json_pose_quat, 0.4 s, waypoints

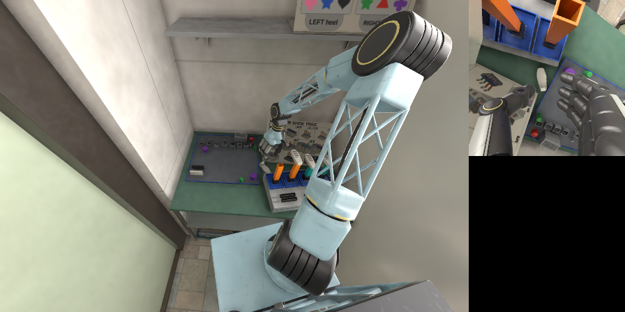R 590 -166 201, -11 6 -99, -14 99 7, 43, tips 0 -34 176, 30 32 178, 0 33 178, -30 33 178. Base. Camera 15 186 952, 62 -14 -77, -22 -98 0
{"arm": {"position": [0.590, -0.166, 0.201], "rotation": [0.055, 0.071, -0.995, -0.033], "gripper": 0.043, "thumb": [0.000, -0.034, 0.176], "index": [0.030, 0.032, 0.178], "middle": [0.000, 0.033, 0.178], "ring": [-0.030, 0.033, 0.178]}, "base": [0.000, 0.000, 0.000]}

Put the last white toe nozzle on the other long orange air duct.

{"arm": {"position": [0.658, -0.158, 0.074], "rotation": [0.104, 0.159, -0.981, -0.042], "gripper": 0.044, "thumb": [0.000, -0.035, 0.176], "index": [0.030, 0.032, 0.179]}}
